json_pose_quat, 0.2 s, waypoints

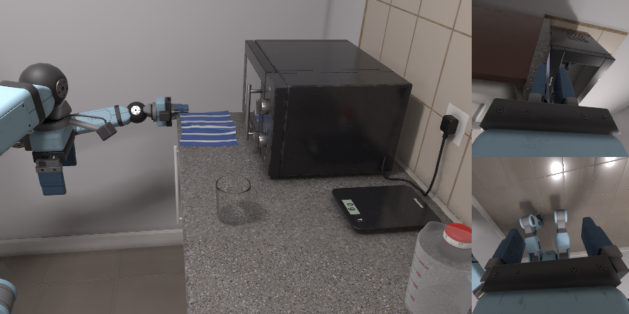R 573 -139 186, 0 0 -100, 0 -100 0, 94. L 833 590 0, 100 0 0, 0 -1 100, 17. Camera 788 -878 617, 14 87 -48, 99 -14 3
{"right": {"position": [0.573, -0.139, 0.186], "rotation": [0.000, 1.000, -0.001, 0.000], "gripper": 0.094}, "left": {"position": [0.833, 0.590, 0.000], "rotation": [0.498, 0.502, 0.498, 0.502], "gripper": 0.017}}

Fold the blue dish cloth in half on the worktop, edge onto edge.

{"right": {"position": [0.573, -0.140, 0.186]}, "left": {"position": [0.833, 0.588, 0.002], "rotation": [0.501, 0.499, 0.500, 0.500], "gripper": 0.014}}
